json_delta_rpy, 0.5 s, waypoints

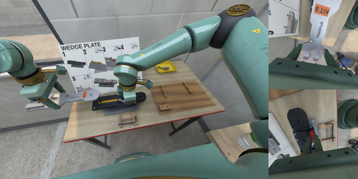R 388 -29 83, 0 0 -100, -100 -1 0, 12. L 417 278 143, 0 0 -100, -100 -2 0, 74. Base. Head -10 52. Camera 150 -13 481, 61 -11 -79, -17 -98 0

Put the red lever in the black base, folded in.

{"right": {"position": {"x": -1.0, "y": -1.1, "z": -2.7}, "grip": 0.00}, "left": {"position": {"x": -0.1, "y": -0.1, "z": 1.1}, "grip": 0.58}, "base": {"forward": 0.2, "left": -0.1, "turn_left": 0.0}, "head": {"pan": 0.1, "tilt": -0.1}}
